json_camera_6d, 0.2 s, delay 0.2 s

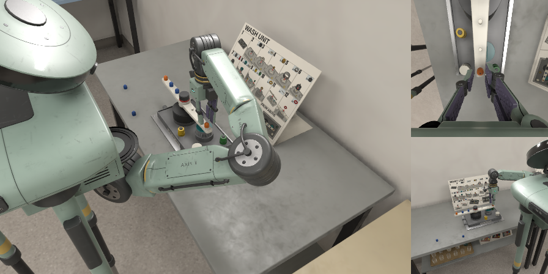R 1 -64 1041, 0 72 69, 87 -34 35, 24. Base. Camera 824, 0 -72 -69
{"arm": {"position": [0.001, -0.064, 1.041], "rotation": [-0.491, -0.602, 0.629, 0.871, -0.343, 0.352], "gripper": 0.024}, "base": [0.000, 0.000, 0.000]}

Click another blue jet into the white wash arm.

{"arm": {"position": [-0.059, -0.124, 1.039], "rotation": [-0.490, -0.604, 0.629, 0.872, -0.342, 0.352], "gripper": 0.032}, "base": [0.000, 0.000, 0.000]}
